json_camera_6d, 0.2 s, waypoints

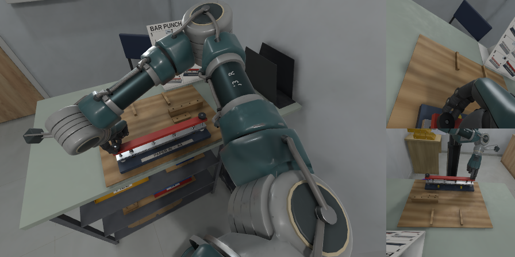R -244 54 530, 0 66 75, -11 -75 65, 20, tips 13 29 124, 24 64 126, 5 63 125, -10 43 56, -22 42 51. Base. Camera 1348, 0 -65 -76
{"arm": {"position": [-0.244, 0.054, 0.530], "rotation": [-0.993, 0.086, -0.076, -0.115, -0.750, 0.652], "gripper": 0.020, "thumb": [0.013, 0.029, 0.124], "index": [0.024, 0.064, 0.126], "middle": [0.005, 0.063, 0.125], "ring": [-0.010, 0.043, 0.056], "little": [-0.022, 0.042, 0.051]}, "base": [0.000, 0.000, 0.000]}

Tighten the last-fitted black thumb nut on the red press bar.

{"arm": {"position": [-0.247, 0.054, 0.529], "rotation": [-0.983, -0.139, 0.122, 0.185, -0.747, 0.639], "gripper": 0.006, "thumb": [0.015, 0.033, 0.123], "index": [0.023, 0.062, 0.125], "middle": [0.005, 0.062, 0.124], "ring": [-0.010, 0.042, 0.056], "little": [-0.022, 0.042, 0.051]}, "base": [0.000, 0.000, 0.000]}
